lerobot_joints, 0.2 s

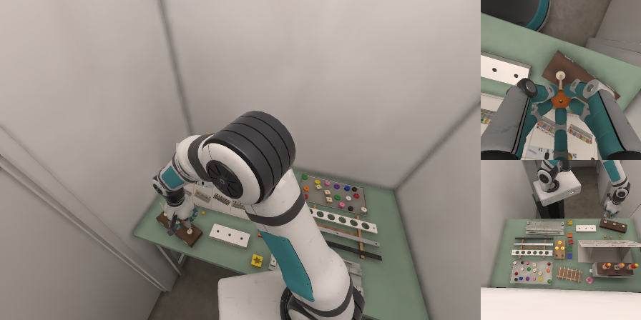R joints -44 28 112 0 40 16, 416 341 155, 0 0 -100, 88 47 0, 24, tips 0 -19 146, 19 -6 146, 12 16 146, -12 16 146, -19 -6 146. Torso joints 780. Base. Camera 21 178 877, 69 -10 -72, -14 -99 0
{"j1.pos": -43.7, "j2.pos": 27.8, "j3.pos": 111.9, "j4.pos": -0.2, "j5.pos": 40.0, "j6.pos": 15.5, "grip.pos": 15, "thumb_x.pos": 0.0, "thumb_y.pos": -19.4, "thumb_z.pos": 145.7, "index_x.pos": 18.8, "index_y.pos": -5.8, "index_z.pos": 145.8, "middle_x.pos": 11.7, "middle_y.pos": 16.3, "middle_z.pos": 146.1, "ring_x.pos": -11.9, "ring_y.pos": 16.4, "ring_z.pos": 146.2, "little_x.pos": -19.3, "little_y.pos": -6.1, "little_z.pos": 145.8, "t1.pos": 780.0, "forward.pos": 0.0, "left.pos": 0.0, "turn_left.pos": 0.0}

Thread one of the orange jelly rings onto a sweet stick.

{"j1.pos": -43.7, "j2.pos": 29.5, "j3.pos": 111.9, "j4.pos": -0.2, "j5.pos": 38.3, "j6.pos": 15.5, "grip.pos": 6, "thumb_x.pos": 0.0, "thumb_y.pos": -10.9, "thumb_z.pos": 141.2, "index_x.pos": 8.9, "index_y.pos": -1.1, "index_z.pos": 140.1, "middle_x.pos": 2.9, "middle_y.pos": 5.3, "middle_z.pos": 138.4, "ring_x.pos": -3.3, "ring_y.pos": 6.3, "ring_z.pos": 140.1, "little_x.pos": -9.2, "little_y.pos": -2.2, "little_z.pos": 140.7, "t1.pos": 780.0, "forward.pos": 0.1, "left.pos": -0.1, "turn_left.pos": 0.0}
